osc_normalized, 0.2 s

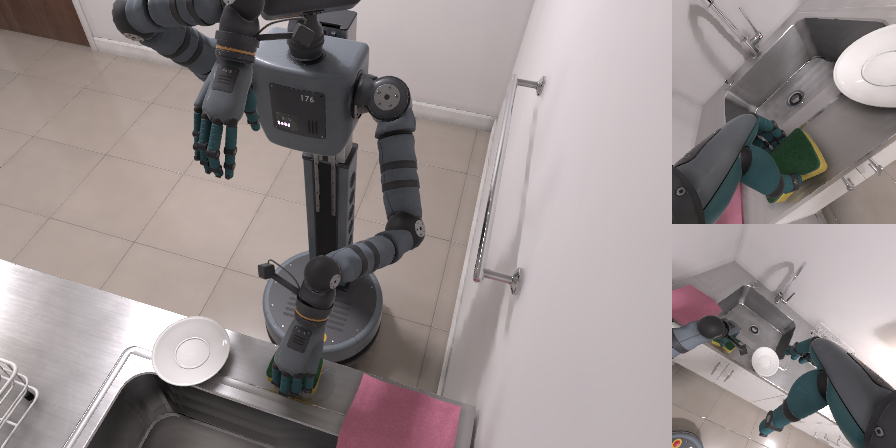R 382 8 1283, 0 0 -100, 100 0 0, 96, tips 15 -12 123, 21 106 124, 4 106 125, -13 107 122, -28 104 102. L 580 153 935, 0 -1 -100, -99 10 0, 44, tips 17 -14 125, 21 -73 125, 4 -72 125, -13 -69 122, -28 -68 110. Camera 932 350 1856, -60 -19 -77, -31 95 0

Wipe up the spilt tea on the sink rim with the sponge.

[0.000, 0.001, 0.000, 0.000, 0.000, 0.000, -1.00, 0.000, 0.000, 0.000, 0.000, 0.000, 0.000, 0.000, 0.000, 0.000, 0.000, 0.000, 0.000, 0.000, 0.000, 0.000, 0.004, 0.122, -0.001, 0.000, 0.000, 0.000, 0.41, 0.000, 0.000, 0.000, 0.000, 0.000, 0.000, 0.000, 0.000, 0.000, 0.000, 0.000, 0.000, 0.000, 0.000, 0.000]
